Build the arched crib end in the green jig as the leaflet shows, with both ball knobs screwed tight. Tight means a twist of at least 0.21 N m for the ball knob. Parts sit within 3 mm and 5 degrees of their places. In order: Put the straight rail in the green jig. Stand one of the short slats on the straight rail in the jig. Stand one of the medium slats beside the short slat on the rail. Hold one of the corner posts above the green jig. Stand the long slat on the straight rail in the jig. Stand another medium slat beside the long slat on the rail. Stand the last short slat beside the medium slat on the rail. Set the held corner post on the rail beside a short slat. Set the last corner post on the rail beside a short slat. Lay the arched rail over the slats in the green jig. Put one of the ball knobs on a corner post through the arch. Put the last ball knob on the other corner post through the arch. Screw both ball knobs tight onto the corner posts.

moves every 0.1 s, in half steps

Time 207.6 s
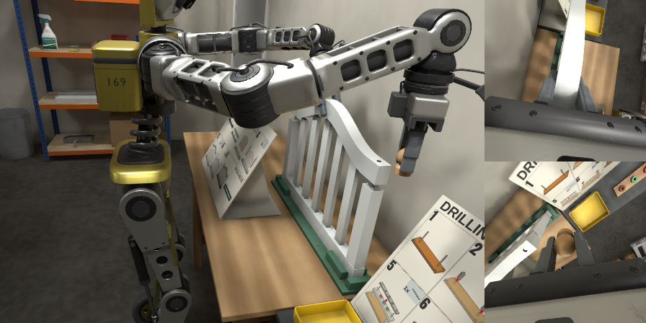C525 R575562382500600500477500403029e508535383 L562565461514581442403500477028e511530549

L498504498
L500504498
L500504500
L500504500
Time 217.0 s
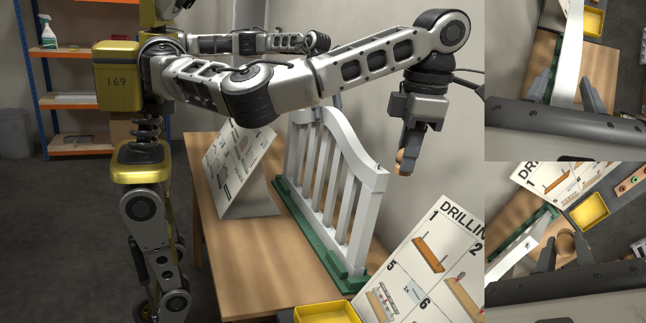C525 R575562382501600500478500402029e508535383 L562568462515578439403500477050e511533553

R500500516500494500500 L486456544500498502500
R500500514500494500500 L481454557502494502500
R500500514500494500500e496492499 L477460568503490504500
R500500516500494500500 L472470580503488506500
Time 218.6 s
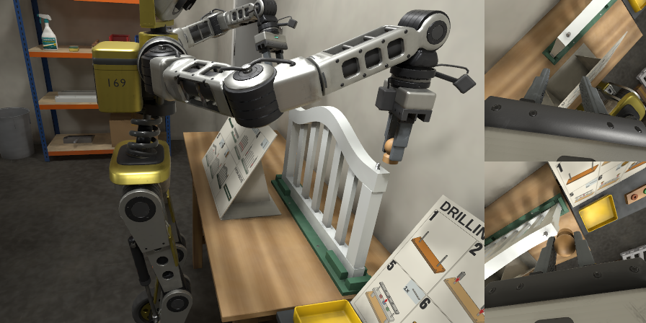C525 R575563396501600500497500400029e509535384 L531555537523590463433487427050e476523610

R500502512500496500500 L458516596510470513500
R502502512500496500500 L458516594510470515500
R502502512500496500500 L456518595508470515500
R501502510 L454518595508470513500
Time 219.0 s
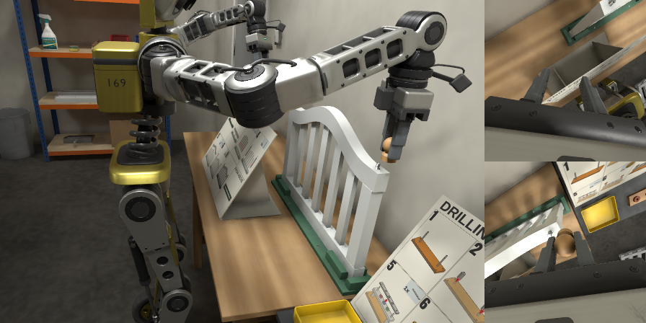C525 R575563398500600500500500400029e510536384 L523558555521594472450486415050e461525618

R499502510500498500500 L452518597510470513500
R499502510 L452522593510470515500
R499502510500498500500 L451528585508472515500
R499502508 L451540573508472513500
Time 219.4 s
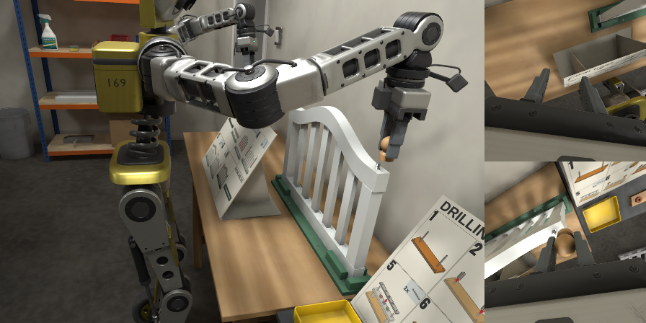C525 R575564400500600500501500400029e510536384 L512564576516597483474487404050e446530622

R499504506 L450552563510472513500
R501504506 L446566549510472513500
R501504506 L445576540508472513500
R499502506 L442580536508472511500
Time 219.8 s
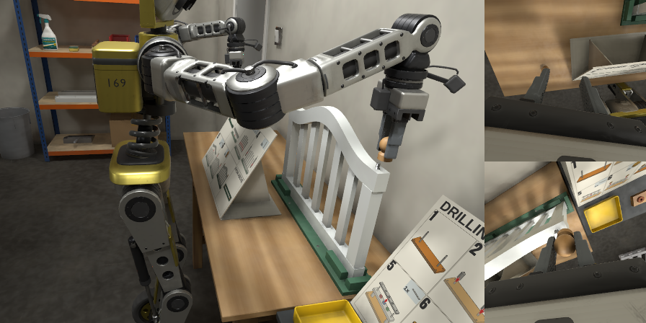C525 R575565402500600500501500400029e510536384 L500579586510599492495492400050e433536623

R499502506 L442580534508474511500
R501502506 L440578534508474511500
R501504508 L442576532508474511500
R499504508 L447576527505478509500e454514490
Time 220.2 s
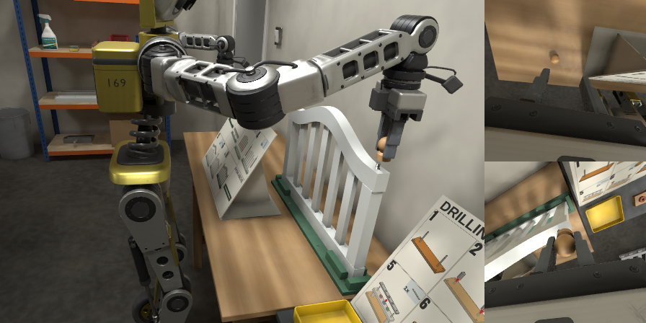C525 R575565403500600500501500400029e510536385 L487595593503600498515498401050e420540622

R499502506e500498500 L458578522505484507500
R501502506 L472580516503490506500
R501502508e500496498 L483582508e496506499
R499504508 L486584504500498500500
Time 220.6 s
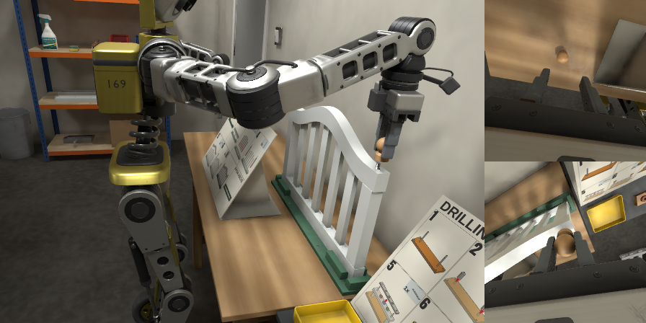C525 R575566405500600500501500400029e510536385 L482613596500600499521500402050e416541620

R499502506 L490580501
R499502506 L490580499
R499504506 L492576501
L494560501
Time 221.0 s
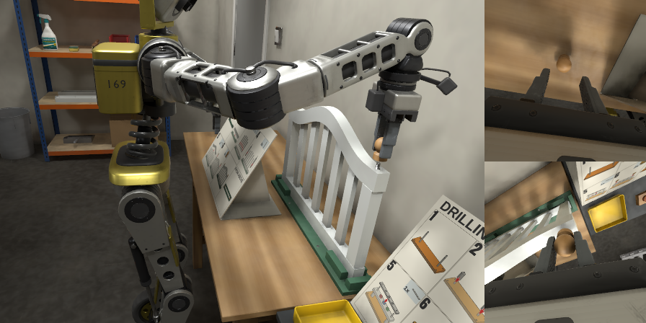C525 R575567406500600500501500400029e510536385 L480630597500600499522500402050e420542622

R500502502 L496540503
L498520500
L500506500
hold
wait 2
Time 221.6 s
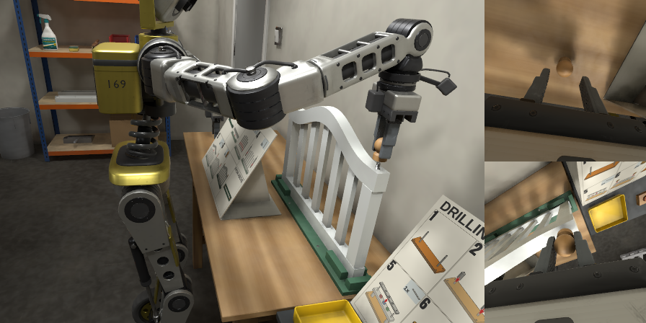C525 R575567406500600500501500400029e510537385 L479634597500600500522500402050e422543622

L500504500
R500502502 L500510500
R500506502 L500520500
R500508500 L502528500500500500503
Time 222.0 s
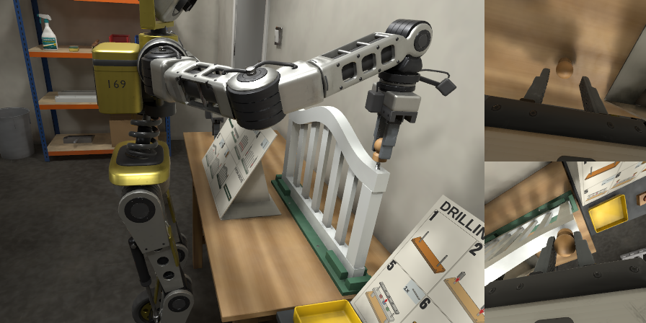C525 R575567406501600500501500400029e510537385 L479636597500600499522500402050e424543622

R500506498 L502530500
R500506498 L502530500
R500508498 L502530502502500500495
R500508500 L502528500
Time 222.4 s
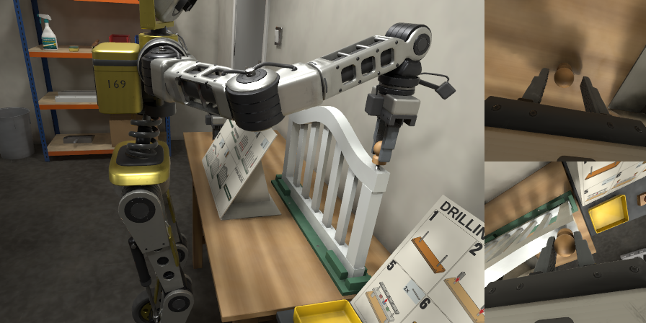C525 R575569406500600500501500400029e510537384 L480642597500600500522500402049e428544623

R500506500 L500522500
R500504500 L498516500
hold
hold
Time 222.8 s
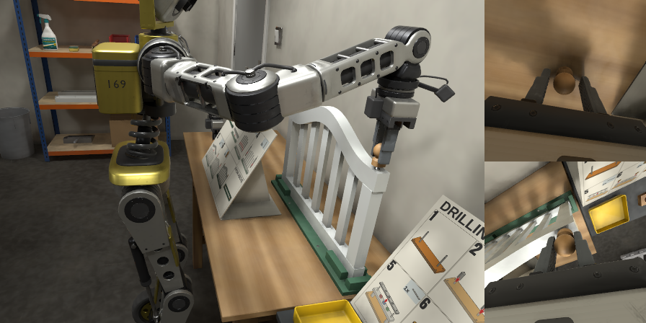C525 R575570406500600500501500400029e510538384 L480646597500600500522500402048e431545623

hold
L500500500500500500460
L500500500500500500460
L500500500500500500471
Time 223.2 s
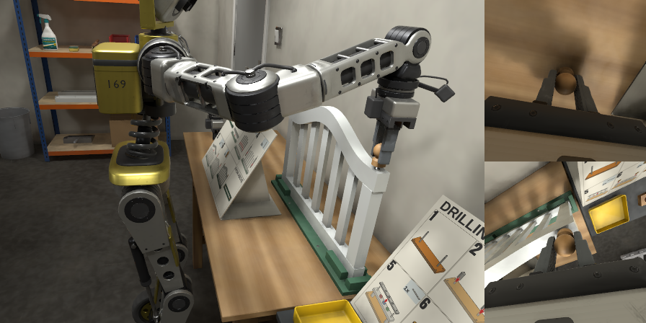C525 R575570406500600500501500400029e510538384 L480646597500600500522500402029e430545623

hold
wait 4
L502486500
L502468502
L503446504
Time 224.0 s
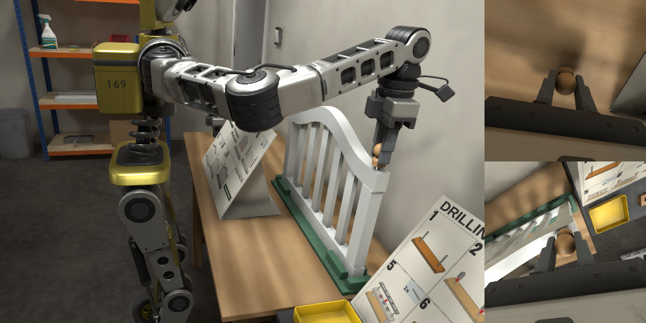C525 R575570406500600500501500400029e510538384 L480643597500600500522500402029e429545623

R498502500 L503428504500498500500
L508416501500496500500
R500500500 L512410498500494502500
L518404498500490502500
